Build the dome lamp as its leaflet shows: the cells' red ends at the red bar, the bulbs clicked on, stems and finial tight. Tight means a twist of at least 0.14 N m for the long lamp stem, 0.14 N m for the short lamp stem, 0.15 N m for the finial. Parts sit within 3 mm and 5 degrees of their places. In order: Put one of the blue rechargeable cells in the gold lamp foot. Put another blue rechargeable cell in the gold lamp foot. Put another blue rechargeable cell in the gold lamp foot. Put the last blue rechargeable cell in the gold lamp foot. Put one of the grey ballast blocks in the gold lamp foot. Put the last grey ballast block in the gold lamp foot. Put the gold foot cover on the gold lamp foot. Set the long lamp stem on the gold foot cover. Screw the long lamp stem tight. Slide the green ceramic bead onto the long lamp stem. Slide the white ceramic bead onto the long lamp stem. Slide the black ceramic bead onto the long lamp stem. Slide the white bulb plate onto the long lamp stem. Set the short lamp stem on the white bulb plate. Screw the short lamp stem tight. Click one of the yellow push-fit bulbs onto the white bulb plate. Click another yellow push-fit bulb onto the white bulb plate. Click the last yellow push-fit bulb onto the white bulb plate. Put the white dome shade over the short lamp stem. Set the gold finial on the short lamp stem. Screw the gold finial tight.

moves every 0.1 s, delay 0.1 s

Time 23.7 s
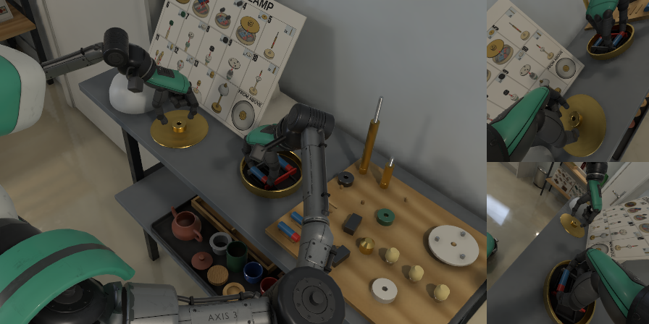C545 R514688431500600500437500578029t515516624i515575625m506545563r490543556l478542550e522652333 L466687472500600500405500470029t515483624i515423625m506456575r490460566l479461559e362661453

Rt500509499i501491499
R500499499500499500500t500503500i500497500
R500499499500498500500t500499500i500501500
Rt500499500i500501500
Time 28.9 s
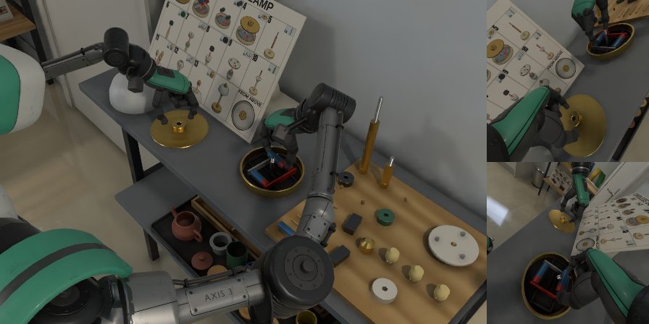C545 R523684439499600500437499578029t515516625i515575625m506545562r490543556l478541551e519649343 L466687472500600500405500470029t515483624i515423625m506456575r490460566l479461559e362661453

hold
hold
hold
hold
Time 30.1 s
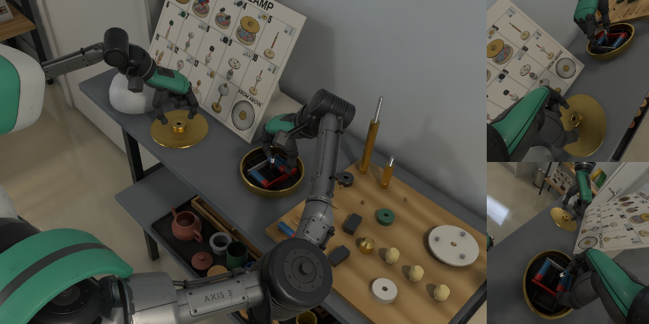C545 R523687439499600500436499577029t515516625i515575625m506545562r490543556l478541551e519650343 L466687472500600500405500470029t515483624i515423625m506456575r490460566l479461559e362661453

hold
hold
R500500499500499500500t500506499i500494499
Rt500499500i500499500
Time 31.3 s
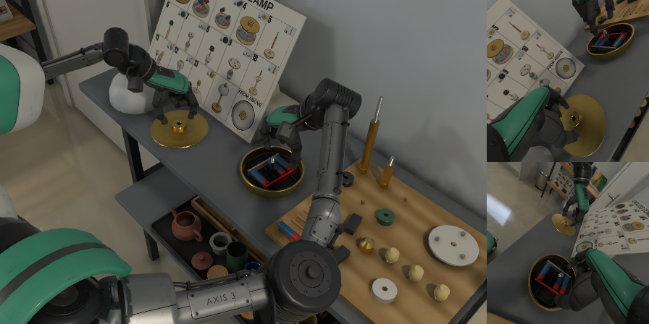C545 R524676431500600501434499575041t515509625i515585625m506545570r490541562l478539556e522646337 L466687472500600500405500470029t515483624i515423625m506456575r490460566l479461559e362661453

R503495454r500500502
R503504450499499500500r500500502l500500502
R503509449r500500502l500500502e504499450
R503511451r500500502
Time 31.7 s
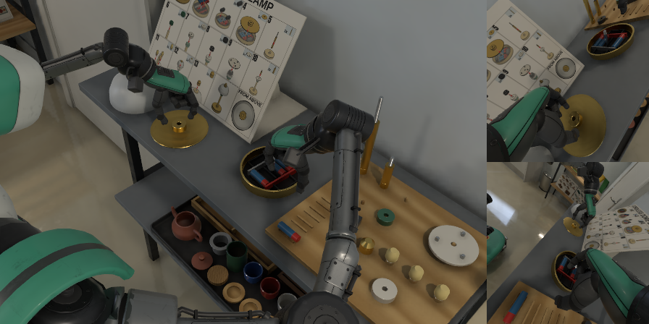C545 R525676410501600501434500575041t515508624i515585625m506544574r490541565l478539558e525647316 L466687472500600500405500470029t515483624i515423625m506456575r490460566l479461559e362661453

R503513457499499501500
R502513466l501500501
R501512478
R500510489
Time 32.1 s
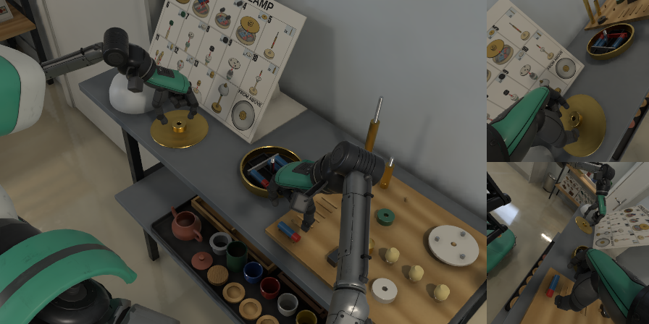C545 R526681396501600500433500574041t515508624i515585625m506544574r490541566l479539559e524646303 L466687472500600500405500470029t515483624i515423625m506456575r490460566l479461559e362661453

R500505496
hold
hold
hold
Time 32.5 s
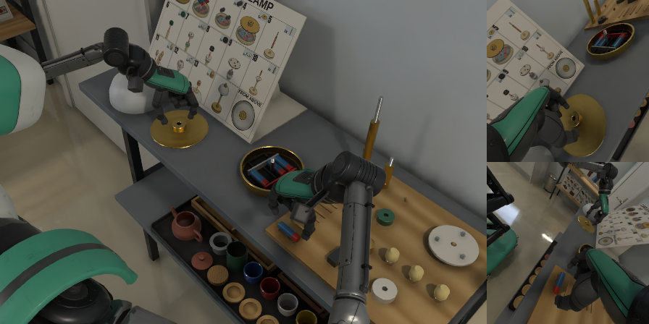C545 R526683394500600500433500574041t515508624i515585625m506544574r490541566l479539560e524646300 L466687472500600500405500470029t515483624i515423625m506456575r490460566l479461559e362661453

hold
hold
hold
R500502500t500504500i500495500
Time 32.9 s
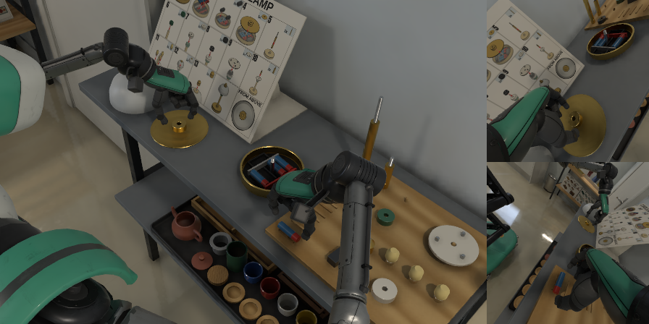C545 R526683394500600500433500574041t515508624i515585625m506544574r490541566l479539560e524646300 L466687472500600500405500470029t515483624i515423625m506456575r490460566l479461559e362661453

R500505500501499500500
R500509500t500504500i500495500
R501510499t500504500i500495500
R501509500i500495500
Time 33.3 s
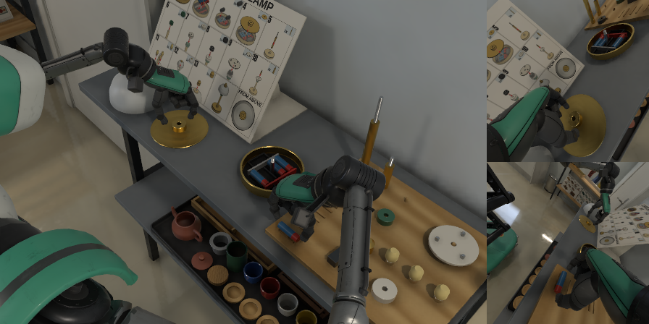C545 R526687394500600500432500573034t515512625i515579625m506544574r490541566l479539560e523647300 L466687472500600500405500470029t515483624i515423625m506456575r490460566l479461559e362661453

R500506500t500503500i500495500
Rt500504500i501500500
Rt501501500i501498500
Rt501505499i501494499m500500499r500500499l500500499
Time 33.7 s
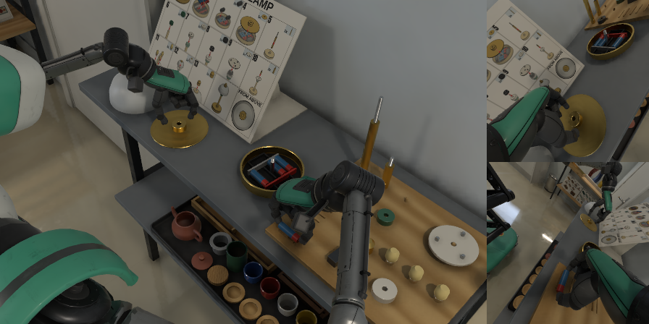C545 R526688394500600500432500574031t514515625i515577625m506544574r490541566l479539560e523648300 L466687472500600500405500470029t515483624i515423625m506456575r490460566l479461559e362661453

R500500500t501509499i500489499m500500497r500500497l500500497
Rt501511498i501488498
Rt501512498i501488498m500500497r500500497
R500497500i501488498m500500497r500500497l501501498
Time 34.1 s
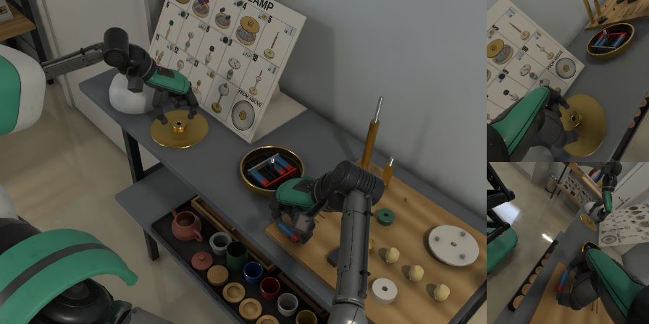C545 R526688394500600500432500573029t515515624i515575625m506544571r490540563l479539557e523648300 L466687472500600500405500470029t515483624i515423625m506456575r490460566l479461559e362661453

R499493501t501512499m500500497l501501498
R498489508m500500497r500500497l501501498
R496486517500501500500m500500497r500500497l500500498
R493487529500502500500
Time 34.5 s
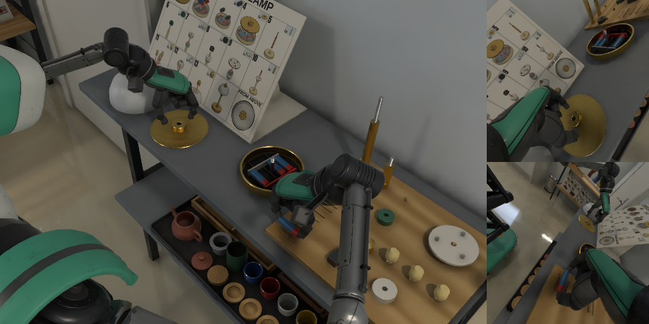C545 R526684398500600500433500574029t515515624i515575625m506544567r490541560l479540554e524648303 L466687472500600500405500470029t515483624i515423625m506456575r490460566l479461559e362661453

R491488539500502500500m500500497r500501497l500500498
R489490547500502500500e502501544
R488491550500502499500e500498546
R488494548501502499500m500501498r499501498l500501499
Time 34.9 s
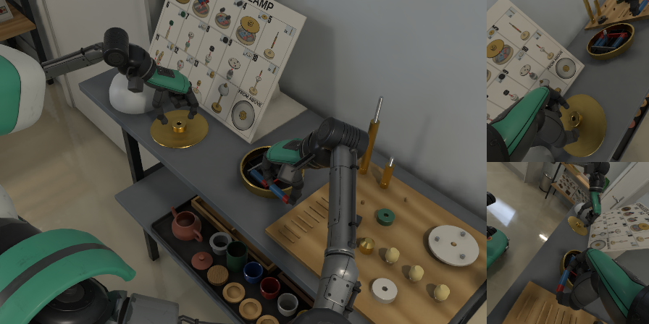C545 R522680415500600500435500576029t515515624i515575625m506544564r490541557l479540552e525649316 L466687472500600500405500470029t515483624i515423625m506456575r490460566l479461559e362661453

R489498544501503499500
R492504535
R494510524
R497511512501501500500
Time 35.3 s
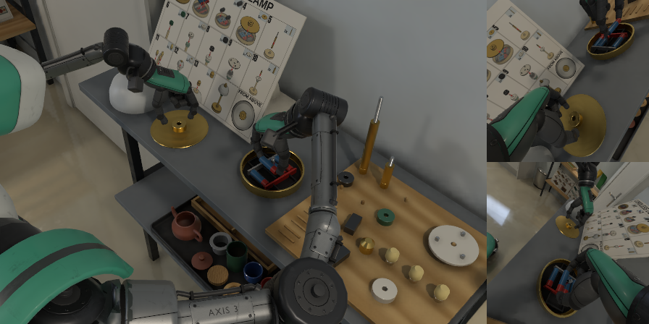C545 R518681432500600500437500577030t515515624i515575625m506545563r490542556l478541552e523649334 L466687472500600500405500470029t515483624i515423625m506456575r490460566l479461559e362661453

R499509503
R501505500
hold
hold
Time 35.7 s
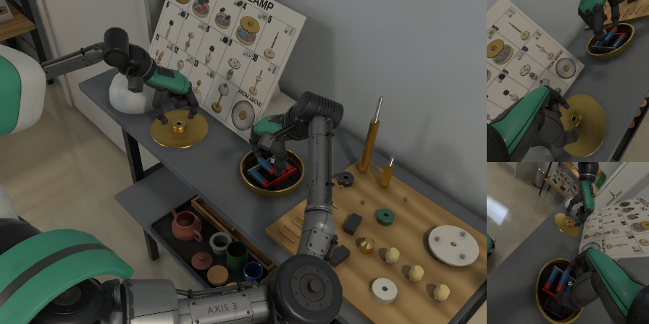C545 R517684434500600501437500578030t515515624i515575625m506545563r490542556l478541551e521650337 L466687472500600500405500470029t515483624i515423625m506456575r490460566l479461559e362661453

hold
hold
hold
hold
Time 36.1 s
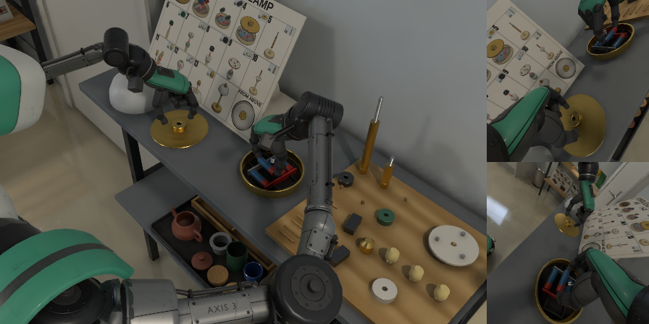C545 R517684434500600501437500578030t515515624i515575625m506545563r490542556l478541551e521650336 L466687472500600500405500470029t515483624i515423625m506456575r490460566l479461559e362661453

R499502499500499500500
R499504499
R499506500500499500500
R500507500
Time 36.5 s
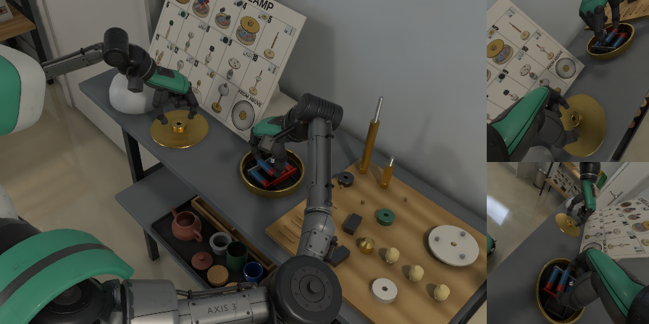C545 R517686434500600501436499577030t515515624i515575625m506545563r490542556l478541551e521651336 L466687472500600500405500470029t515483624i515423625m506456575r490460566l479461559e362661453

R500507499
R500504499
R499501500
hold
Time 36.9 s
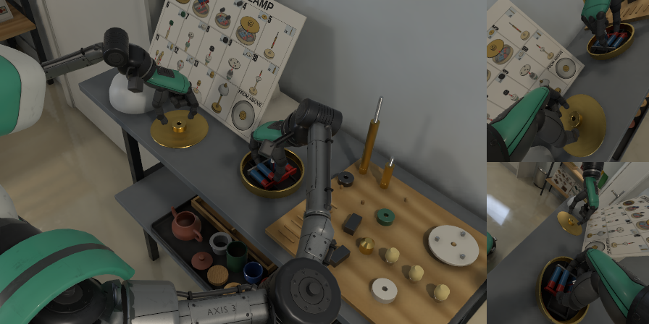C545 R517688434500600501436500577030t515515624i515575625m506545563r490542556l478541551e521652336 L466687472500600500405500470029t515483624i515423625m506456575r490460566l479461559e362661453

hold
R500500500
R500500500500499500500t500509499i501491499r500501500
Rt500503500i500497500
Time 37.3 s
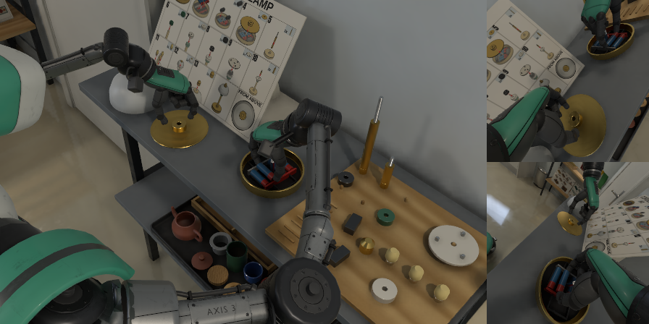C545 R517688434500600501436500577030t515515624i515575625m506545563r490542556l478541551e521652336 L466687472500600500405500470029t515483624i515423625m506456575r490460566l479461559e362661453

R500499500500499500500t500499500i500501500r500499500
R500499500500498500500t500499500i500501500r500499500
R500498500t500498500i500502500
R501494499500500500500t500497500i500504500m500500501r500500501l500500501
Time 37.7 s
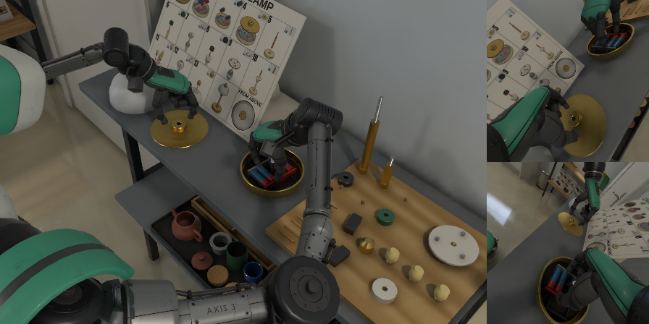C545 R517688434500600501434499575031t515514624i514576625m506545563r490541556l478541552e521652337 L466687472500600500405500470029t515483624i515423625m506456575r490460566l479461559e362661453

R502489497500502500500t500498500i500505500m500499505r500499504
R506482494500506500500m500498507l501498505
R510477491500509500500m500498508r500499507l500499504
R514479487500513500500m500500506l500499502e507489482
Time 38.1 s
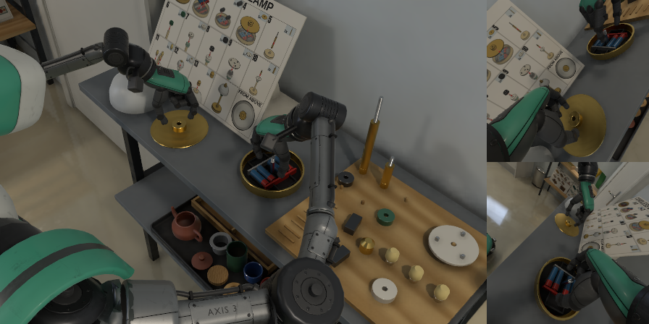C545 R519682432500600501439499579035t515512624i514581625m506543568r490540560l479540554e522650335 L466687472500600500405500470029t515483624i515423625m506456575r490460566l479461559e362661453

R517484485500516500500m500500504r500500504l500500502
R518491484500517500500m500501503r500500502
R518498484500517500500m500500502r500500502
R518502483500518500500l500500502
